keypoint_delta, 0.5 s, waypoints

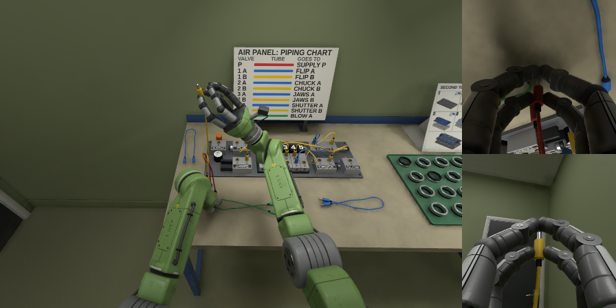R -56 297 502, -69 -72 11, 23 -6 97, 0, tips 18 -6 147, 18 6 148, -18 11 147, -18 -12 146. L -84 714 446, 6 92 38, -86 -15 49, 0, tips 18 6 146, 18 -6 146, -18 -12 147, -18 12 147. Base. Head 0 46. Camera 743, 0 72 70, 100 0 0

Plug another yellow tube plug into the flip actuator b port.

R523477502498502501498502501t500506497i500489495m500492497r500508497 L495495510508506486506505482t500496498i500506498m500510497r500490496 B500500500
